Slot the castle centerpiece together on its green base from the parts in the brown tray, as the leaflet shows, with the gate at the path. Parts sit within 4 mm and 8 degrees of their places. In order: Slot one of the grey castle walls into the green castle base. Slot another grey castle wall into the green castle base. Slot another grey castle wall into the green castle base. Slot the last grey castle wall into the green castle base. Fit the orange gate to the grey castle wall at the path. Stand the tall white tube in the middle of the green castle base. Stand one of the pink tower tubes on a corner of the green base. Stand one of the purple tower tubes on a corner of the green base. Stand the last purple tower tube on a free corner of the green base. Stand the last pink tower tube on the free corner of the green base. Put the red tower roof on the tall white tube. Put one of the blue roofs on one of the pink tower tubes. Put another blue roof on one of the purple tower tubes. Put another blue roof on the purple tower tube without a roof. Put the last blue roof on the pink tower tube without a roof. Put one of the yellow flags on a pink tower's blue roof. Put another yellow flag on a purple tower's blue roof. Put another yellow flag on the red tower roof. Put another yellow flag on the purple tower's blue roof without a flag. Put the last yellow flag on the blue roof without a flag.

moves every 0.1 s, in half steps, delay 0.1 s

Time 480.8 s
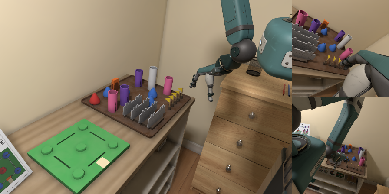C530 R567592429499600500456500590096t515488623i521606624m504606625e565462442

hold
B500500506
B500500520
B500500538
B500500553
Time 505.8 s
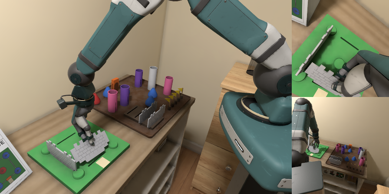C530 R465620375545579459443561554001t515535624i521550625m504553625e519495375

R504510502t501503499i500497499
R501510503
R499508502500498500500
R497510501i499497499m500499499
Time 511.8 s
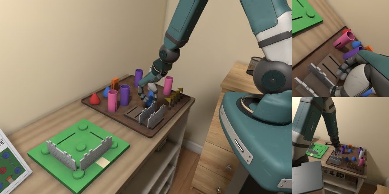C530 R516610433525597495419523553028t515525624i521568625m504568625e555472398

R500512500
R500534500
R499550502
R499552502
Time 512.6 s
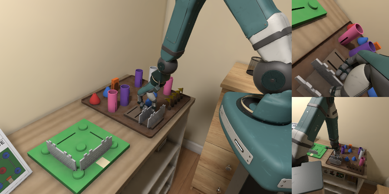C530 R516622434525597495419524553028t515525624i521568625m504568625e548480405

hold
Rt500504500i500496500m500495500
hold
Rt500504500i500496500m500495500
Rt500504500i500496500m500495500
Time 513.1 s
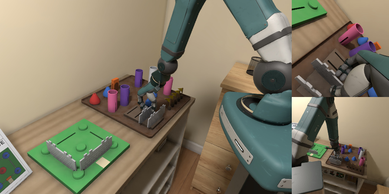C530 R516622434525597495419523554021t515529624i521565625m504564625e548480405

Ri500496500m500495500
Rt500503500i500496500m500495500
Rt500503500i500496500m500494500
Rt500504500i500496500m500494500
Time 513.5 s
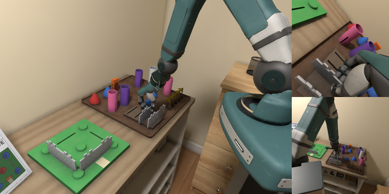C530 R516622434525597495419523554013t515532624i521561625m504559626e548480405

Rt500504500i500496500m500494499
Rt500504500i500495500
Rt500502500i500495500m500499500
Rt500499500i500495500
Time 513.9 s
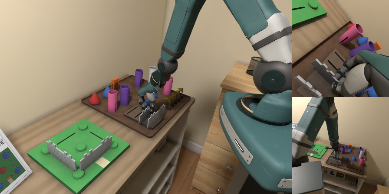C530 R516622434525597495419523554004t515535624i521556625m504553625e548480405

Rt500503499i500499499m500498499
Rt500507498i500498499m501497499
Ri500499499
R500494500i500498499
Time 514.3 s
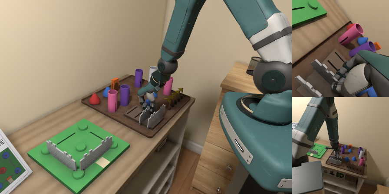C530 R516622434525597495419523553002t515536624i521553625m504553626e548480405

R500488500
R500484500m500497498
R501480498
R500472500
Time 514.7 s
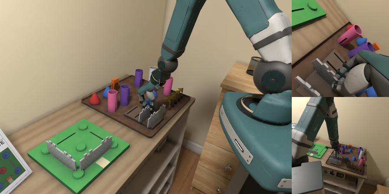C530 R516620434525597495419523553001t515537624i521553625m505553626e549478404

R502468501
R502478501
hold
hold
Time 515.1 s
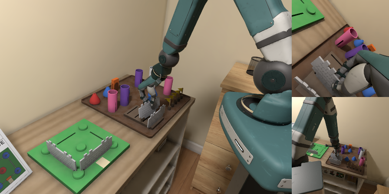C530 R516614434525597495419523554001t515537624i521554625m504552625e552475401

hold
R473486479502476492500
R445472455501452485500
R419466432502430479500
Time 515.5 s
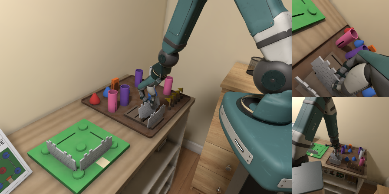C530 R515613433527596497416525549001t515537624i521554625m504552625e552474399

R404466417502416474500
R392464404503406472500
R389464398503402472500
R387466397502402474500
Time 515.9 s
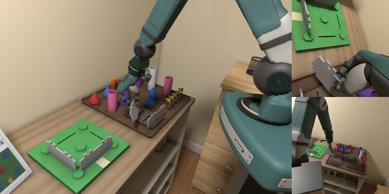C530 R494605416539589523410542489001t515537624i521554625m504552625e543474386

R387468397502404474500
R393476400502408476500
R402494407501416480500
R426532431501438485500
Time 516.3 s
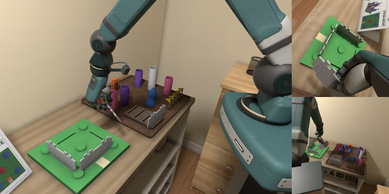C530 R473599399532583546439556443001t515537624i521554625m504552625e534479378

R455570458500460491500t501505499i499497499
R478598482500482496500
R494600494
R501566498
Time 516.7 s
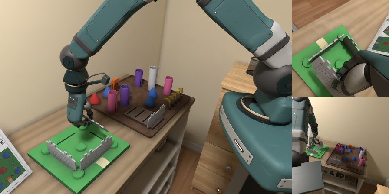C530 R462614389522580555466560427000t516538624i521554625m504552625e519495374

hold
R502502501
hold
R500502500500498500500
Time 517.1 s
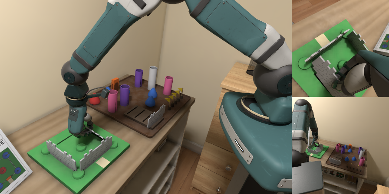C530 R462619389522580555465559427000t516538624i521554625m504552625e518497374

R502504501499496497500t501503499m500499500
R504508502498494495500i500497499
R504510502t500503499
R500510500t500503499
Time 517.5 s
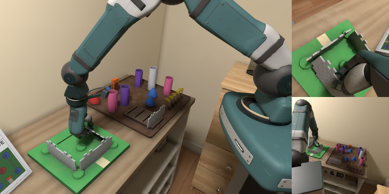C530 R462621389522580556469560426001t516537624i521554625m504552625e517498374

R499510497i500498499
R497510494500500500500
R497508496
R501504503t500502499
